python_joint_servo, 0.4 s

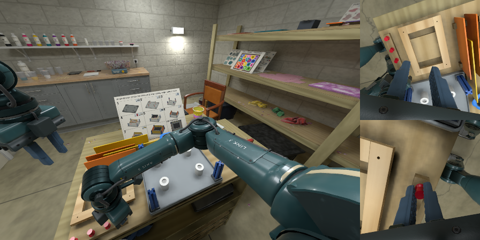R joints 79 1 -99 97 -103 82 157, 334 82 49, 0 1 -100, -86 -52 -1, 13. L joints 113 44 -97 101 -72 95 -63, 448 191 282, 0 -1 -100, 87 -49 1, 30. Torso joints 407. Base. Head -23 33. Camera 112 -35 536, 77 -33 -54, -39 -92 0
right.servo_j([1.376, 0.021, -1.724, 1.698, -1.791, 1.438, 2.734])
right.gripper.move(0.013)
left.servo_j([1.975, 0.773, -1.693, 1.762, -1.254, 1.667, -1.093])
left.gripper.move(0.030)
torso.move(0.407)
base.move(0.000, 0.000, 0.000)
head.move(-0.400, 0.573)

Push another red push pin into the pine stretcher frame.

right.servo_j([1.425, 0.062, -1.669, 1.671, -1.730, 1.475, 2.651])
right.gripper.move(0.001)
left.servo_j([1.974, 0.772, -1.693, 1.761, -1.254, 1.667, -1.093])
